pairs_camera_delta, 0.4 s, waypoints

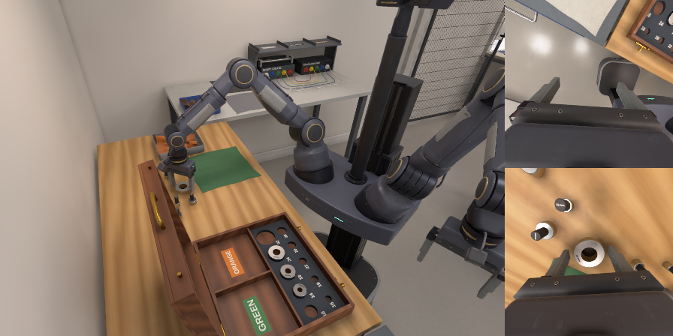R -273 69 1143, -3 80 60, -94 -23 27, 75. L 427 225 629, -2 80 60, -70 -44 56, 110. Base. Camera 772, 2 -80 -60

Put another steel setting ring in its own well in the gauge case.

R: position x=+1 y=+7 z=+4 | L: position x=+0 y=+0 z=+0 | base forward=+0 left=+0 turn_left=+0.0
